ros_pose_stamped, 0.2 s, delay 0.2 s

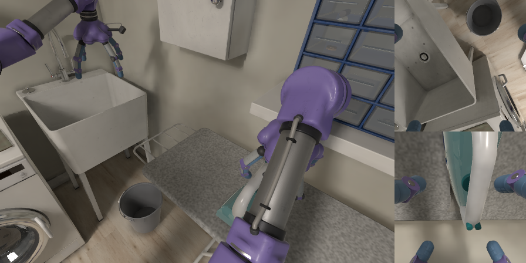R 674 -478 1051, 26 4 -97, 79 57 23, 129, tips 0 -74 179, 74 0 178, 0 75 179, -75 0 179. L 807 307 1142, 6 11 -99, -2 -99 -11, 195, tips 0 110 179, 110 0 179, 0 -110 179, -110 0 179. Camera 244 -458 1463, 70 36 -61, 48 -88 3
right_pose: {position: {x: 0.6738, y: -0.4778, z: 1.0509}, orientation: {x: 0.456, y: 0.880, z: 0.077, w: 0.106}}
right_gripper: {position: 0.1294}
right_thumb: {thumb_x: 0.0000, thumb_y: -0.0744, thumb_z: 0.1790}
right_index: {index_x: 0.0743, index_y: -0.0003, index_z: 0.1785}
right_middle: {middle_x: 0.0002, middle_y: 0.0745, middle_z: 0.1788}
right_ring: {ring_x: -0.0745, ring_y: -0.0002, ring_z: 0.1785}
left_pose: {position: {x: 0.8069, y: 0.3071, z: 1.1425}, orientation: {x: -0.998, y: 0.010, z: -0.031, w: 0.055}}
left_gripper: {position: 0.1954}
left_thumb: {thumb_x: 0.0000, thumb_y: 0.1098, thumb_z: 0.1788}
left_index: {index_x: 0.1099, index_y: 0.0000, index_z: 0.1788}
left_middle: {middle_x: 0.0000, middle_y: -0.1098, middle_z: 0.1788}
left_ring: {ring_x: -0.1099, ring_y: 0.0000, ring_z: 0.1788}

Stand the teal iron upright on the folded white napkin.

right_pose: {position: {x: 0.6567, y: -0.5475, z: 1.0766}, orientation: {x: 0.451, y: 0.876, z: 0.119, w: 0.122}}
right_gripper: {position: 0.1299}
right_thumb: {thumb_x: 0.0000, thumb_y: -0.0747, thumb_z: 0.1790}
right_index: {index_x: 0.0747, index_y: -0.0003, index_z: 0.1785}
right_middle: {middle_x: 0.0002, middle_y: 0.0749, middle_z: 0.1788}
right_ring: {ring_x: -0.0749, ring_y: -0.0002, ring_z: 0.1785}
left_pose: {position: {x: 0.8068, y: 0.3071, z: 1.1425}, orientation: {x: -0.998, y: 0.010, z: -0.031, w: 0.056}}
left_middle: {middle_x: 0.0000, middle_y: -0.1099, middle_z: 0.1788}
